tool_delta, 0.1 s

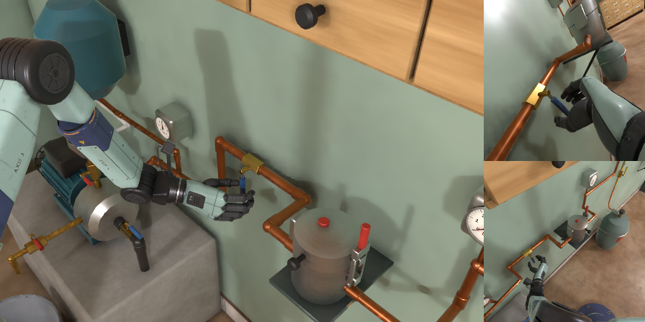R -12 786 821, 75 34 57, 61 -3 -79, 40, tips 15 20 125, 21 74 125, 4 74 125, -12 75 122, -28 77 109. Camera 1572, -1 65 76, 100 2 0

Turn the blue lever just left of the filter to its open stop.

R500504504500500500501t500500500i500500500m500500501r500500500l500500500
